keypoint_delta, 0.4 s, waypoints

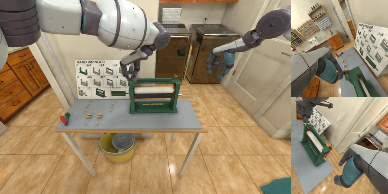R 346 265 533, 0 100 0, -45 0 89, 24, tips 21 27 153, 22 89 154, 9 54 92. L -83 314 568, -9 100 2, 99 8 11, 0, tips 22 -49 153, 26 -67 155, 9 -56 79. Base. Head -4 38. Camera 592, 0 62 79, 100 0 0

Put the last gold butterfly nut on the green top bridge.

R500500500497500504501500496t500501500i500500500m500500500 L499500497498501504498500502t504485495i502514494m500501501 B500500500
